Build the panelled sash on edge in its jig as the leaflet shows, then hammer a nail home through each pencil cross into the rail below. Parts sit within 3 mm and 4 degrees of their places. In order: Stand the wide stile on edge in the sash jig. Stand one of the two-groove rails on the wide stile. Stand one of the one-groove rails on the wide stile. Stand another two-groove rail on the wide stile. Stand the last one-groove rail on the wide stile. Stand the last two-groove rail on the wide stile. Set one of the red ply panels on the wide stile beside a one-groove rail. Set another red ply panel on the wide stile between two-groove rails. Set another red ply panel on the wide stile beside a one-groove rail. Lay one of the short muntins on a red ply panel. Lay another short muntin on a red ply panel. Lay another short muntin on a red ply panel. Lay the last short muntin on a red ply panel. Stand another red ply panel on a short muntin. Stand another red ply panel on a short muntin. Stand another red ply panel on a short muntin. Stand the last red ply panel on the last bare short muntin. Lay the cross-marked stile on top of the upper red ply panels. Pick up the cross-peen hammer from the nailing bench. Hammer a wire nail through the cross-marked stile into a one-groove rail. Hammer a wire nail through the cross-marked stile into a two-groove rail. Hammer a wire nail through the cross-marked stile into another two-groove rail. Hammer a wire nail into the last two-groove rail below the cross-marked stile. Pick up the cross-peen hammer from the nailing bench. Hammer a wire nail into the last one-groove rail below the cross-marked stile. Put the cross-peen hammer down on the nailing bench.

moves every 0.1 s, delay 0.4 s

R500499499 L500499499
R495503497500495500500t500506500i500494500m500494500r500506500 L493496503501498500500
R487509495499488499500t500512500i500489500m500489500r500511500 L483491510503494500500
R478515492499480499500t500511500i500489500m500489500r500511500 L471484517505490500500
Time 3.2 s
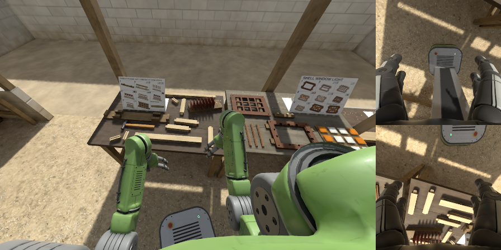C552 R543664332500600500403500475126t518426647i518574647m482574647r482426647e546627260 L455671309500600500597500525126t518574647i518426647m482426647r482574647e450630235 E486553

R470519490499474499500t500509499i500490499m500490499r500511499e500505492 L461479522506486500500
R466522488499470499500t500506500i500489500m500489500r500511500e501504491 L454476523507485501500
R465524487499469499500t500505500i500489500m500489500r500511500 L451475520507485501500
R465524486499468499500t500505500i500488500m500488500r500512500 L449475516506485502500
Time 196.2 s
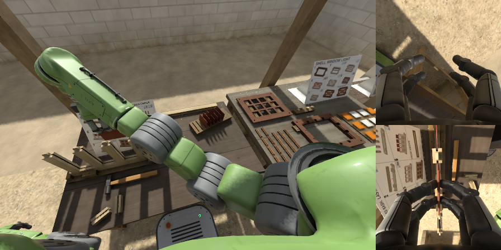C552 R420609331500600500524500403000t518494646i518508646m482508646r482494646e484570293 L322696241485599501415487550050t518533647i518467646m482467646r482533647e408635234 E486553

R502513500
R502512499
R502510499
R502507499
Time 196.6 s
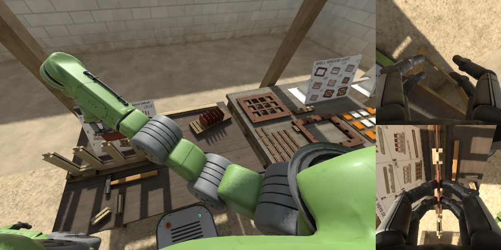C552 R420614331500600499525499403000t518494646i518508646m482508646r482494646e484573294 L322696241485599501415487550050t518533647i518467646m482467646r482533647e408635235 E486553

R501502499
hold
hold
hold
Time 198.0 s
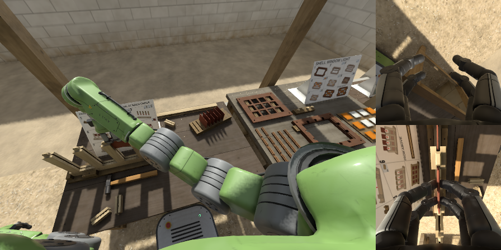C552 R420634331501600498526498403000t518494646i518508646m482508646r482494646e485590294 L321696241485599501415487550050t518533647i518467646m482467646r482533647e408635235 E486553

R501525499
R501518499
R502514499
R502507499
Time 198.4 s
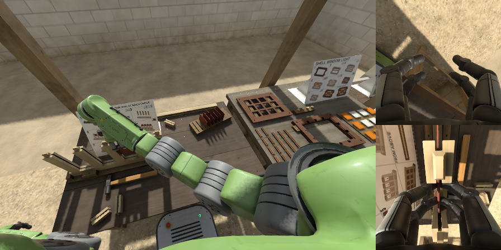C552 R420651331501600498526498403000t518494646i518508646m482508646r482494646e486600293 L321696241485599501415487550050t518533647i518467646m482467646r482533647e408635235 E486553

Rt500528482
hold
hold
Rt500515492i500475486m500476487r500523486
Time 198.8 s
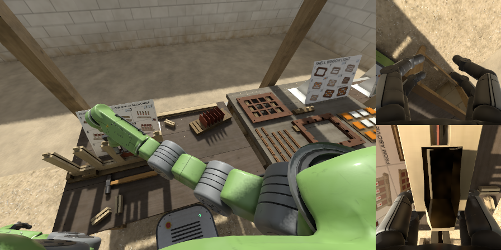C552 R420659331501600499526498403000t518494646i518508646m482508646r482494646e486603293 L321696241485599501415487550050t518533647i518467646m482467646r482533647e408635235 E486553

Rt500501500i500499500m500499500r500501500
Rt500499500i500501500m500501500r500499500
Rt500499500i500501500m500501500r500499500
Rt500499499i500501499m500501499r500499499
Rt500498499i500502499m500502499r500499499
Rt500492500i500507500m500507500r500492500
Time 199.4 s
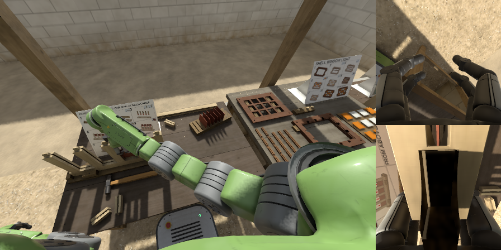C552 R420659331500600499526499403000t518492646i518508646m482508646r482492646e486603293 L321696241485599501415487550050t518533647i518467646m482467646r482533647e408635235 E486553

Ri500507500m500507500
Ri500504501m500505501r500494501
hold
hold
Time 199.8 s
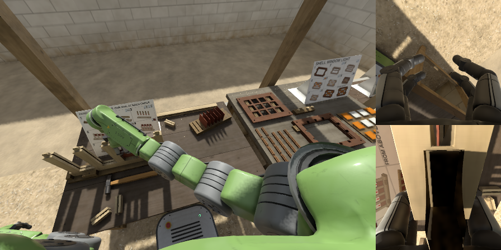C552 R420659331500600499526499403008t518488646i518513646m482512646r482489646e486603293 L321696241485599501415487550050t518533647i518467646m482467646r482533647e408635235 E486553

hold
R501485500t500501499i500497499m500498499r500502499
R501469499t500506498i500490497m500490497r500510497
R501454499500500499500t500502500i500498500m500498500r500503500
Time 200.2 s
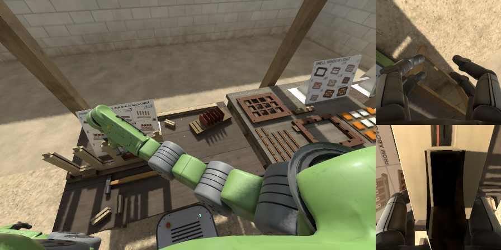C552 R420659331500600499526499403018t518483647i518517647m482517647r482483647e486603293 L321696241485599501415487550050t518533647i518467646m482467646r482533647e408635235 E486553

R502449498t500504499i500493498m500494498r500506498
R501444499t500511496i500484493m500485493r500515493
R503446502500501500500t500499501i500503501m500502501r500498501
R512458514500505499500t500496502r500493503
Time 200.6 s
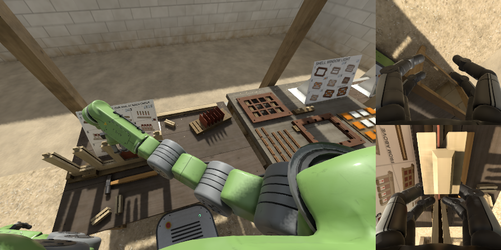C552 R420649331501600499526499403008t518487645i518511645m482512645r482489645e486598293 L321696241485599501415487550050t518533647i518467646m482467646r482533647e408635234 E486553

R522473529500510499500
R531489541499514499500
R537500546500516499500
R541505546500517499500
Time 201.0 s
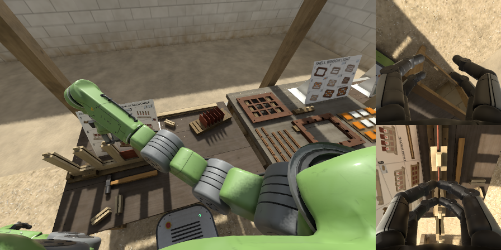C552 R421628334501600499523499403006t518488646i518510645m482511645r482490645e485585295 L322696241485599501415487550050t518533647i518467646m482467646r482533647e408635235 E486553

R543507544501516499500
R544508541501516500500
R546509540501516500500
R547510538501517500500e522506519
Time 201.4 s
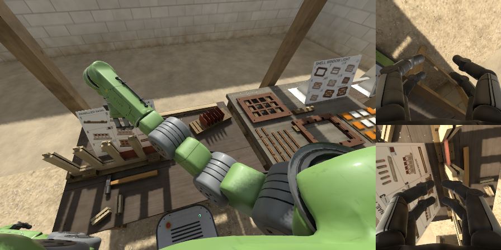C552 R435627351502600498502498400012t518486646i518514647m482514646r482486646e491584304 L321696240485599501415487551050t518533647i518467646m482467646r482533647e408635234 E486553

R548512536501517499500
R550515533501516499500
R551516531501516500500
R551518528501516500500
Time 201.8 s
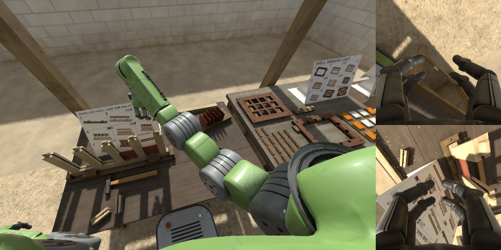C552 R453631369501600498478499402012t518486646i518514647m482514646r482486646e500587312 L321697240485599501415487550050t518533647i518467646m482467646r482533647e408635234 E486553

R552519526501516500500
R553521524501516500500
R553521522501516500500
R554523519500516500500
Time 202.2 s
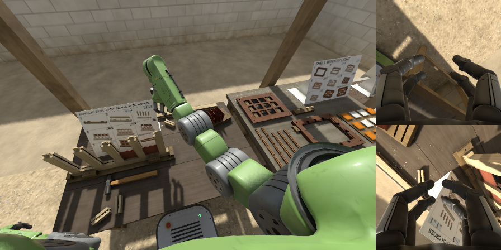C552 R473638382501600499456499410012t518486646i518514647m482514646r482486646e510593318 L321697240485599501415487550050t518533647i518467646m482467646r482533647e408635234 E486553

R554524516501516500500
R555526514501516500500
R554527512501515500500
R553526510501515500500
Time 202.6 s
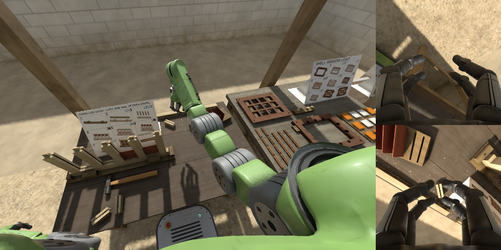C552 R494647392501600499437500422012t518486646i518514647m482514646r482486646e521599322 L321697240485599501415487550050t518533647i518467646m482467646r482533647e408635234 E486553

R549524508501514500500
R540520505501511500500
R529514503501508500500
R516507501
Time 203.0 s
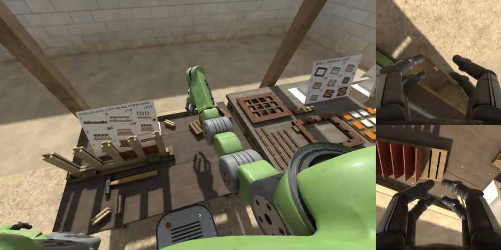C553 R516658397500600499421500438012t518486646i518514647m482514646r482486646e532606323 L321697240485599501415487550050t518533647i518467646m482467646r482533647e407635234 E486553

hold
hold
hold
hold
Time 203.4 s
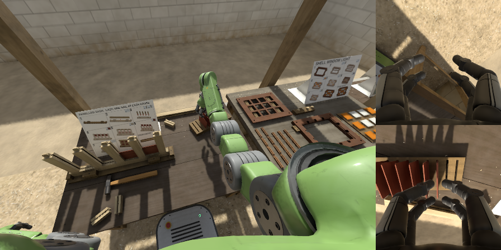C553 R528665399500600500414500448012t518486646i518514647m482514646r482486646e538609323 L321697240485599501415487550050t518533647i518467646m482467646r482533647e407635234 E486553

hold
R501500499
R501500499500501500500
hold
hold
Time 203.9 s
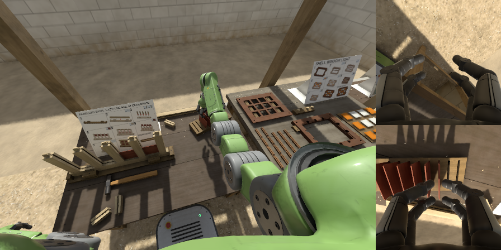C553 R528665399500600500414500448012t518486646i518514647m482514646r482486646e538609323 L321697240485599501415487550050t518533647i518467646m482467646r482533647e407635234 E486553

R499509497501500498500
R498518496502500497500
R499523496
R500520498501500499500
R500517498
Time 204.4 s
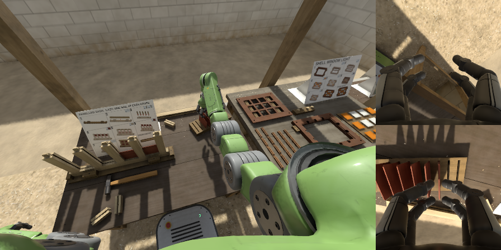C553 R528665399501600500414501449012t518486646i518514647m482514646r482486646e538610323 L321697240485599501415487550050t518533647i518467646m482467646r482533647e407635234 E486553

R500512498
R500507499
R500502499
hold
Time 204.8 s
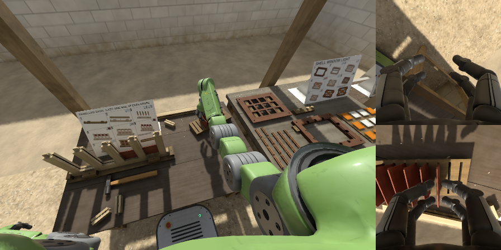C552 R527674398504600501414504449012t518486646i518514647m482514646r482486646e537613321 L321697240485599501415487550050t518533647i518467646m482467646r482533647e407635234 E486553

hold
Rt500502500i500497500m500498500r500503500
Rt500504500i500495500m500495500r500505500
Rt500504500i500495500
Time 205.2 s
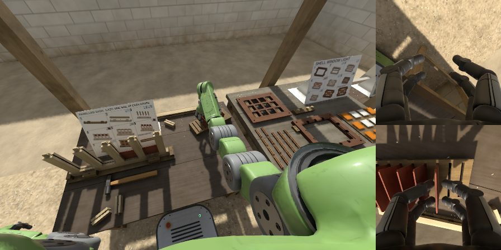C553 R527677398504600502414504449012t518486646i518514647m482514646r482486646e537614321 L321697240485599501415487550050t518533647i518467646m482467646r482533647e407635234 E486553

Rt500504500i500495500m500495500r500505500
Rt500504500i500495500m500495500r500505500
Rt500499500i500499500m500495500r500500499
Rt500511495i500482491m500484492r500517491
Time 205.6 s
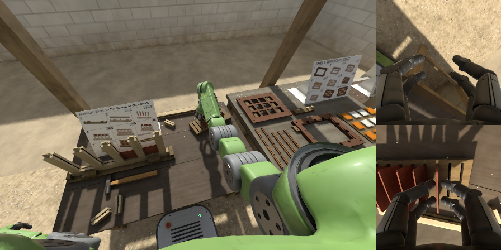C553 R527677398504600502414504449005t518489646i518510647m482510646r482490647e537614321 L321697240485599501415487550050t518533647i518467646m482467646r482533647e407635234 E486553

Rt500523487i500467478m500468479r500533479
Rt500531479i500458467m500459467r500544467
hold
Rt500529480r500542468
hold
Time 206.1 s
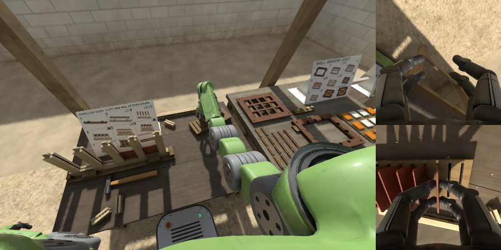C552 R527677398504600502414504449000t518492646i518507646m482507646r482491646e537614321 L321697240485599501415487550050t518533647i518467646m482467646r482533647e407635234 E486553

hold
R501485499500501500500
R501471499
R500460499501501500500
R500459499
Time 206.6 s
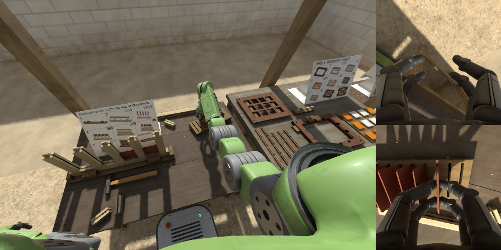C553 R527677398504600502414504449000t518493645i518507646m482507646r482493646e537614321 L321697240485599501415487550050t518533647i518467646m482467646r482533647e407635234 E486553

R500462499
R501468499
R501481499
hold
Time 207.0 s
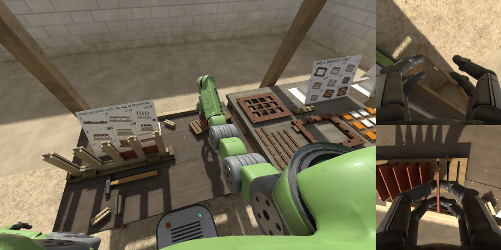C552 R526663398504600503414505450000t519493645i518507646m482506646r482493646e536611321 L321697240485599501415487550050t518533647i518467646m482467646r482533647e407635234 E486553

hold
hold
B500501500
B499507500
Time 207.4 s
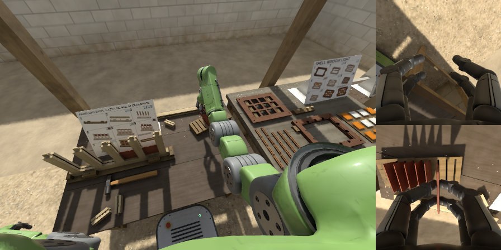C552 R526655398504600502414505450000t519493645i518507646m482506646r482493646e536607322 L321697240485599501415487550050t518533647i518467646m482467646r482533647e407635234 E486553

B497518499
B494532498
R497497497 B492543498
B491551498
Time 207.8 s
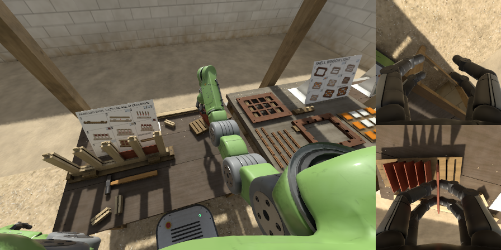C553 R526655398504600502414504450000t519493645i518507646m482506646r482493646e535607322 L321696240485599501415487550050t518533647i518467646m482467646r482533647e407635234 E486553

B491554498
R500499499 B491554498
B492549498
B493542498
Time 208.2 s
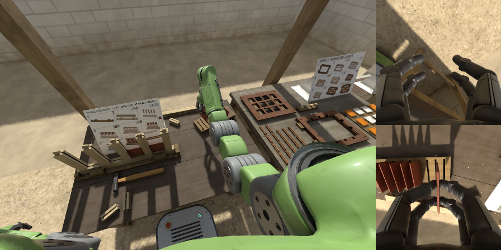C553 R526655398504600502414504450000t519493645i518507646m482506646r482493646e535607322 L320697240485599501415486550050t518533647i518467646m482467646r482533647e406635234 E486553

B495530498
B497517499
hold
hold
